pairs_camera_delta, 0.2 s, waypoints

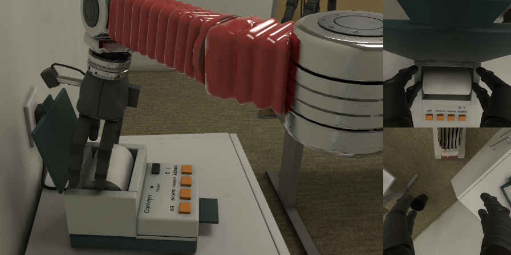R 242 -213 863, -4 87 49, -60 37 -71, 126, tips 18 -74 147, 18 74 147, -18 74 147, -18 -74 147. L -151 46 661, -22 85 48, 1 -49 87, 113, tips 18 64 147, 18 -65 147, -18 -58 148, -18 59 148. Camera 504, 5 -87 -49

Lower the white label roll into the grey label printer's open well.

R: position x=+0 y=+0 z=+0 rotation rx=+0.0 ry=+0.0 rz=+0.0 | L: position x=+0 y=+0 z=+0 grip=+3 thumb thumb_x=+0 thumb_y=+1 thumb_z=+0 index index_x=+0 index_y=-1 index_z=+0 middle middle_x=+0 middle_y=+0 middle_z=+0 ring ring_x=+0 ring_y=+0 ring_z=+0
